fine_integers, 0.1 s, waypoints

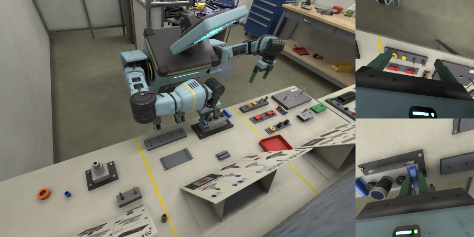R 408 -11 90, 0 0 -100, -1 -100 0, 17. L 299 454 162, 0 -1 -100, -1 100 -1, 110. Base. Camera 844 -456 734, -57 37 -73, 46 88 8
40760,-1102,8953,31386,-196,-68,1684,29949,45371,16158,-212,31373,-174,11000,0,0,0

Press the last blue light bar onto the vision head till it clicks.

40758,-1089,9047,31363,-286,-48,3084,29957,45375,16147,-277,31384,-425,11000,-30,-20,1
